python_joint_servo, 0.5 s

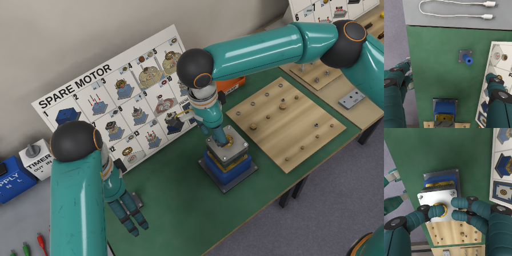R joints 136 40 -82 71 109 -101 81, 552 -30 154, -5 -7 -100, 94 -34 -2, 9, tips 0 -14 129, 12 13 130, -12 13 131. L joints 132 64 -82 73 -73 101 25, 596 225 172, 0 0 -100, 97 -25 -1, 126, tips 0 76 146, 12 -74 147, -12 -74 147. Torso joints 356. Base. Camera 277 262 778, 44 -36 -82, -75 -65 -11
right.servo_j([2.368, 0.694, -1.426, 1.236, 1.907, -1.763, 1.420])
right.gripper.move(0.009)
right.move_thumb(0.000, -0.014, 0.129)
right.move_index(0.012, 0.013, 0.130)
right.move_middle(-0.012, 0.013, 0.131)
left.servo_j([2.300, 1.115, -1.428, 1.283, -1.279, 1.763, 0.441])
left.gripper.move(0.126)
left.move_thumb(0.000, 0.076, 0.146)
left.move_index(0.012, -0.074, 0.147)
left.move_middle(-0.012, -0.074, 0.147)
torso.move(0.356)
base.move(0.000, 0.000, 0.000)

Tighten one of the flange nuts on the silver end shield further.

right.servo_j([2.349, 0.630, -1.479, 1.109, 1.936, -1.732, 1.740])
